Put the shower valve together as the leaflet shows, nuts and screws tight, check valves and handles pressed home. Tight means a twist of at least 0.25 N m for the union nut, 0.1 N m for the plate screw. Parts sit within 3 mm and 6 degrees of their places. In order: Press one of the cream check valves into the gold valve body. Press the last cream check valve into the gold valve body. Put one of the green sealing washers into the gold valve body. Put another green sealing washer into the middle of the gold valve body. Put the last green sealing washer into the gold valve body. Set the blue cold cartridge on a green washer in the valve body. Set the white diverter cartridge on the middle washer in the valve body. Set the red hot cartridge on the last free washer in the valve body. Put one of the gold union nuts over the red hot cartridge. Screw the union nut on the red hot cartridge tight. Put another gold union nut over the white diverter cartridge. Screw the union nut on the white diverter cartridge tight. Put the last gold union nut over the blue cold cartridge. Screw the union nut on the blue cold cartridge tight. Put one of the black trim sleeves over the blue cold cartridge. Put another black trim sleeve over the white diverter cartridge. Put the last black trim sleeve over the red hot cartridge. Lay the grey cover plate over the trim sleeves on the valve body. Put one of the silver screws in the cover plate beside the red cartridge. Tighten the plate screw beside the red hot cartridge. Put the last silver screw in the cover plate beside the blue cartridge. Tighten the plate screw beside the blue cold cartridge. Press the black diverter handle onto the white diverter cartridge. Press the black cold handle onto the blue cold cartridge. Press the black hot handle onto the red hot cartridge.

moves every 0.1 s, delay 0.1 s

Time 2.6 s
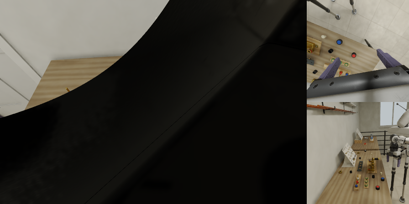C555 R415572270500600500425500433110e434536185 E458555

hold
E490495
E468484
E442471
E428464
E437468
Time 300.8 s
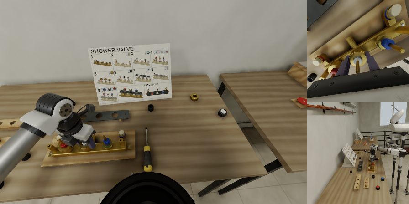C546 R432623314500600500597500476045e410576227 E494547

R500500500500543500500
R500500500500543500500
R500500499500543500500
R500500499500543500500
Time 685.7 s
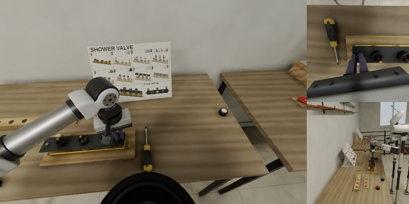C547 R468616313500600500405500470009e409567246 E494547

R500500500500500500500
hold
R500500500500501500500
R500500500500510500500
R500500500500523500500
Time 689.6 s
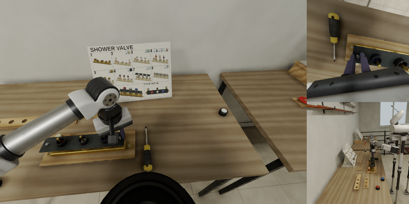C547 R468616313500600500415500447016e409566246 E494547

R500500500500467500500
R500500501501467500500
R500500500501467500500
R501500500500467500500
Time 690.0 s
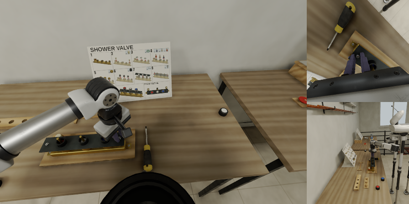C547 R468616313500600500448500415016e410561244 E494547

R500500500500467500500
R500500501500467500500
R500500500500466500500
R500499500500471500500
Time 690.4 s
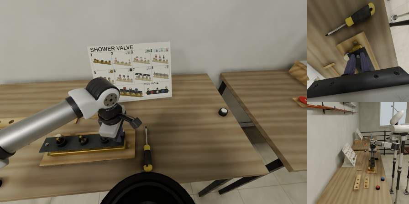C547 R468616313499600500492500400016e411556244 E494547

R500500499500483500500
R499500499
hold
hold
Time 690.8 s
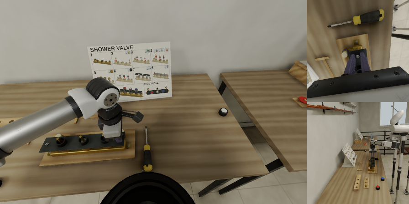C547 R468616313500600500513500401016e412553243 E494547

hold
hold
hold
R501500500500500500484
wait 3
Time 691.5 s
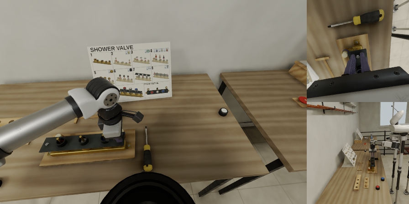C547 R468616313500600500513500401015e412553243 E494547

R500500500
hold
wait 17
R500500500500506500500
R500500500500520500500
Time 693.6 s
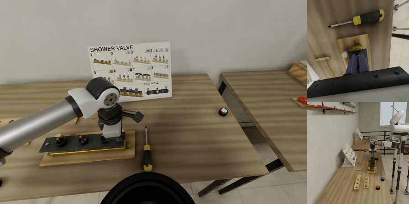C547 R468616313500600500513500401009e412553243 E494547

R500500500500533500500
R500500500500539500500
R500500500500540500500
R499500500500540500500
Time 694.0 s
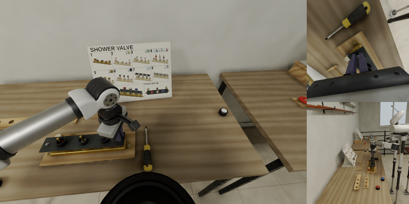C547 R468616313500600500468500405009e410558244 E494547

R499500500500540500500
R499500500500540500500
R500500500500540500500
R500500500500540500500
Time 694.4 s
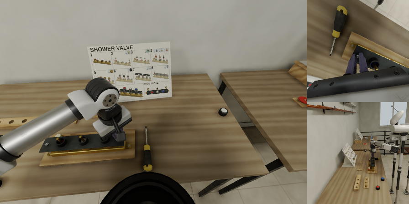C547 R468616313500600500423500437009e409564245 E494547

R500500500500540500500
R500500500500540500500
R500500500500540500500
R500500500500540500500
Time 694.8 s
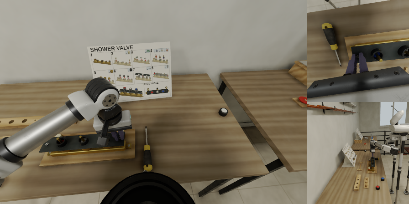C547 R468616313500600500401500487009e408570246 E494547

R500500500500540500500
R500500500500534500500
R500500500500520500500
hold
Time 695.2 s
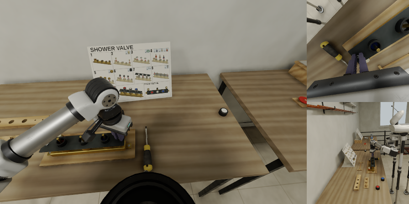C547 R468616313500600500407500537009e408575247 E494547

hold
R500500500500500500515
R500500500500500500507
hold
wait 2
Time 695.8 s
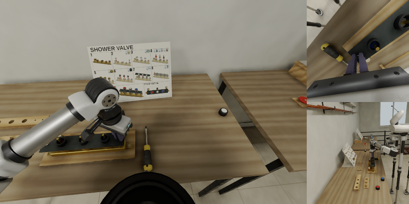C547 R468616313500600500408500539013e408575248 E494547

hold
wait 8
R500500500500495500500
R500500500500483500500
R500500500500473500500
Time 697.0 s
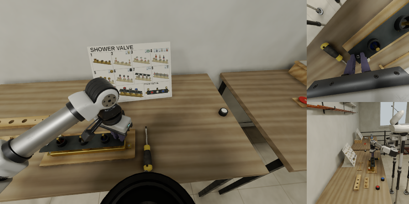C547 R468616313500600500406500534016e408575248 E494547

R500500500500468500500
R500500500500467500500
R500500500500466500500
R500500500500467500500
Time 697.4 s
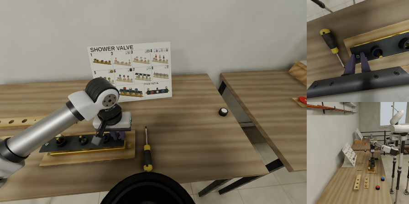C547 R468616313500600500400500491016e408572247 E494547

R500500500500467500500
R500500500500467500500
R500500500500471500500
R500500500500483500500
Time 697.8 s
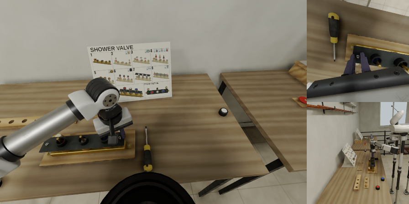C547 R468616313500600500415500447016e409567246 E494547

R500500501
hold
hold
hold
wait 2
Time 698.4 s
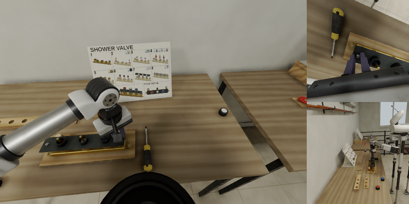C547 R468616313500600500420500439016e409566246 E494547

R500500499500500500484
hold
hold
hold
hold
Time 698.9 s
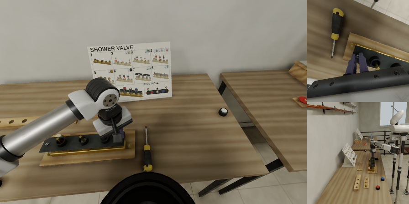C547 R468616313500600500420500439009e409566245 E494547

hold
hold
hold
hold
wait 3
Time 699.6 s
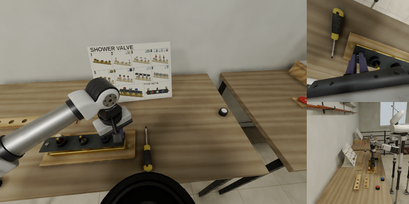C547 R468616313500600500420500439009e409566245 E494547

hold
hold
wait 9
R500500500500505500500
R500500500500517500500
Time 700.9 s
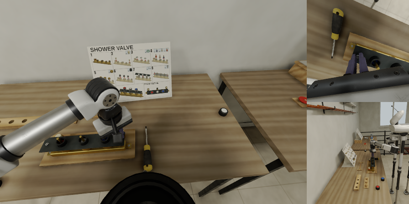C547 R468616313500600500420500439009e409566245 E494547

R500500500500528500500
R500500500500533500500
R500500500500533500500
R500500500500533500500
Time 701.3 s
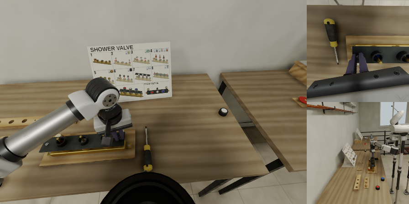C547 R468616313500600500404500474009e408569246 E494547

R500500500500533500500
R500500500500533500500
R500500500500533500500
R500500500500529500500
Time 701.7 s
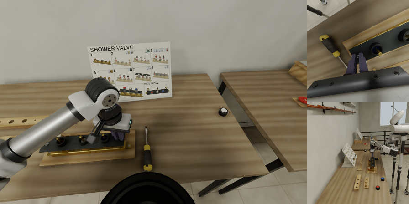C547 R468616313500600500402500519009e408574247 E494547

R500500500500517500500
hold
hold
R500500500500500500514
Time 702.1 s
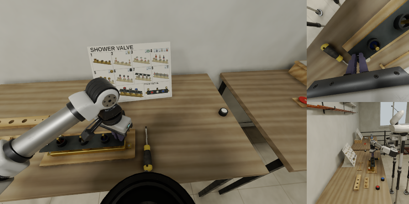C547 R468617313500600500408500539009e408576248 E494547

R500500500500500500507
hold
hold
hold
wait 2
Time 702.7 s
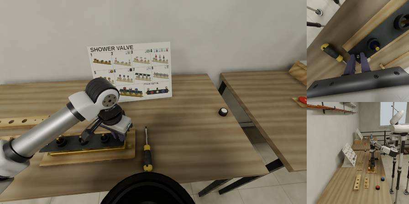C547 R468616313500600500408500539016e408576248 E494547

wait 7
R500500500500495500500
R500500500500483500500
R500500500500473500500
R500500500500468500500
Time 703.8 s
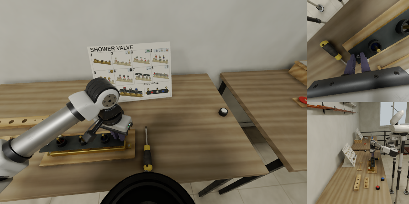C547 R468617313500600500403500525016e408575248 E494547

R500500500500467500500
R500500500500467500500
R500500500500467500500
R500500500500466500500
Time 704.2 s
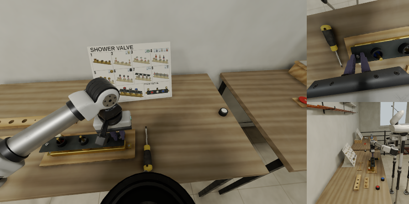C547 R468617313500600500402500480016e408571247 E494547

R500500500500466500500
R500500500500467500500
R500500500500467500500
R500500500501467500500
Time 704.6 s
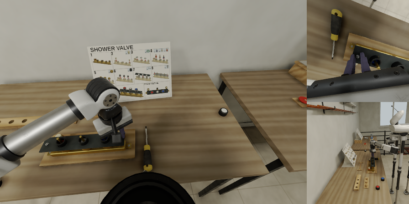C547 R468617313499600500418499442016e409567246 E494547

R500500500501467500500
R500500500500467500500
R500500500500467500500
R500500500500467500500
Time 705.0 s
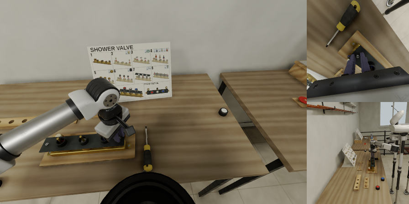C547 R468617313499600500458500409016e409562245 E494547

R500500500500467500500
R500500500500467500500
R500500500500471500500
R500500500500483500500
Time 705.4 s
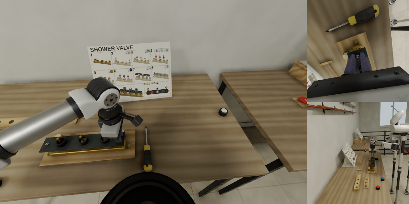C547 R468617313499600500503500400016e410557244 E494547

hold
hold
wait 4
R500500500500500500484
hold
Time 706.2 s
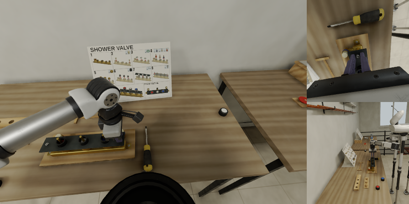C547 R468617313499600499512500401016e411556244 E494547

hold
hold
hold
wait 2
R500500500
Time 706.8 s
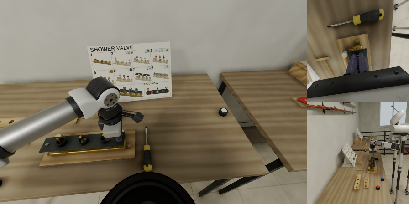C547 R468617313499600499512500401009e411556244 E494547

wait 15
R500500500500506500500
R500500500500520500500
R500500500500533499500
R500500500500539499500
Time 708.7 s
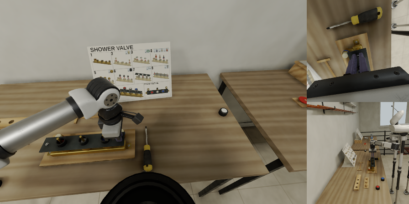C547 R468617313499600500507500400009e410557244 E494547

R500500500500540500500
R500500500500540500500
R500500500500540500500
R500500500500540500500
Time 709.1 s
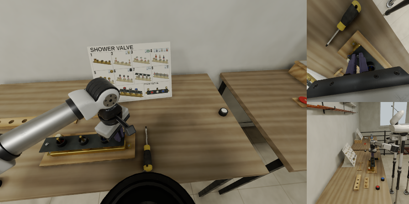C547 R468617313499600500449500414009e409563245 E494547

R500500500500540500500
R500500500500540500500
R500500500500540500500
R500500500500540500500
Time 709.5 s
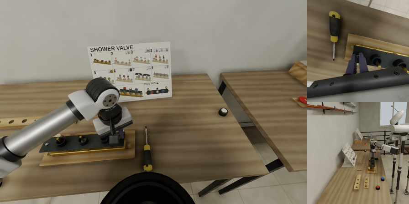C547 R468617313500600500414500448009e408569246 E494547

R500500500500540500500
R500500500500540500500
R500500500500540500500
R500500500500534500500
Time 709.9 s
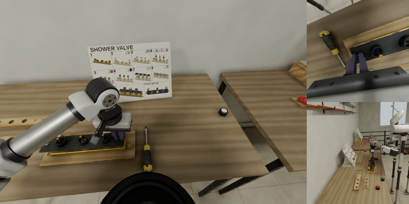C547 R468617313500600500400500509009e408574247 E494547

R500500500500520500500
hold
hold
R500500500500500500515
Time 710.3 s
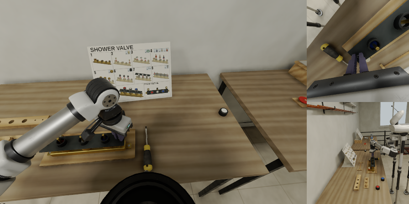C547 R468617313500600500408500540009e408577248 E494547

R500500500500500500507
hold
hold
hold
hold
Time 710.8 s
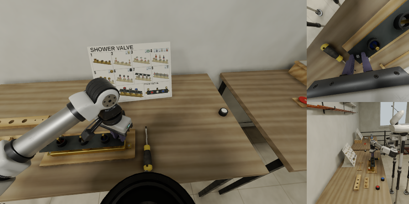C547 R468617313500600500408500540022e408577248 E494547

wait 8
R500500500500495500500
R500500500500483500500
R500500500500473500500
R500500500500468500500
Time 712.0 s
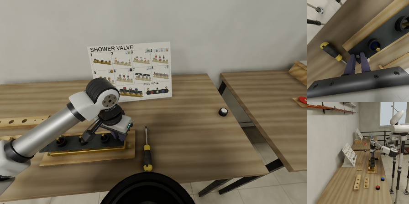C547 R468617313500600500406500535016e408576248 E494547

R500500500500467500500
R500500500500467500500
R500500500500467500500
R500500500500466500500
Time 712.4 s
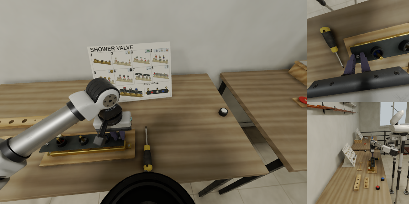C547 R468617313500600500400500492016e408572247 E494547

R500500499500466500500
R500500499500472500500
R500500500500484500500
hold
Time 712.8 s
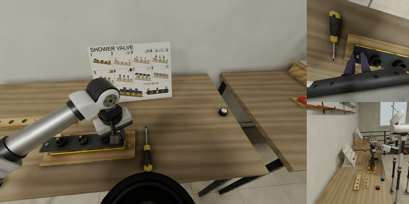C547 R468617313499600500417499444016e408568246 E494547

hold
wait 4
R500500500500500500484
hold
hold
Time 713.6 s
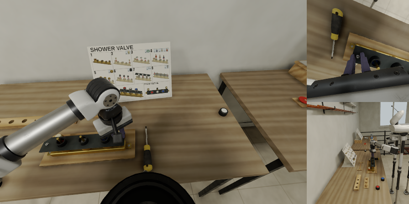C547 R468617313499600500420499440016e409568246 E494547

hold
hold
hold
hold
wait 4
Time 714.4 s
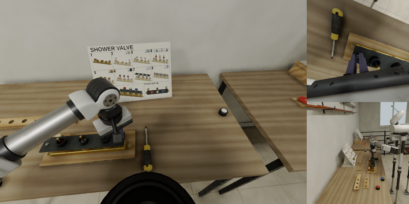C547 R468617313499600500420499440009e409568246 E494547

hold
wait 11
R500500500500505500500
R500500500500517500500
R500500500500527500500
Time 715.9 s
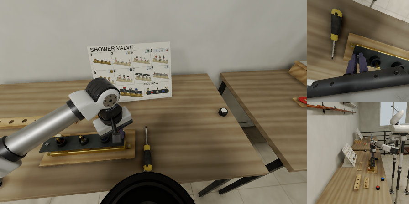C547 R468617313499600500417499444009e408568246 E494547

R500500500500532500500
R500500500500533500500
R500500500500533500500
R500500500500533500500
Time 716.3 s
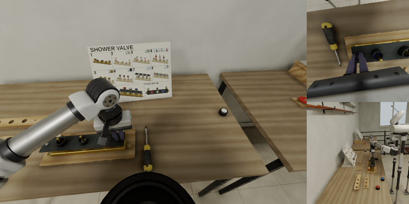C547 R468617313499600500401499485009e408572247 E494547

R500500500500534500500
R500500500500534500500
R500500500500528500500
R500500500500516500500
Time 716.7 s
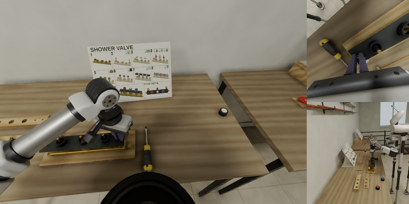C547 R468617313500600501405500531009e408576248 E494547

hold
hold
R500500500500500500515
R500500500500500500507
hold
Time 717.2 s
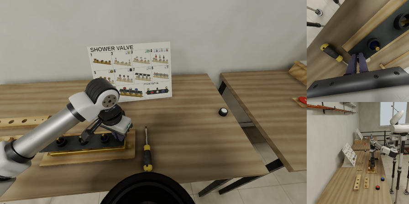C547 R468617313500600501408500540009e408578248 E494547

hold
hold
hold
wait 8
R500500500500495500500
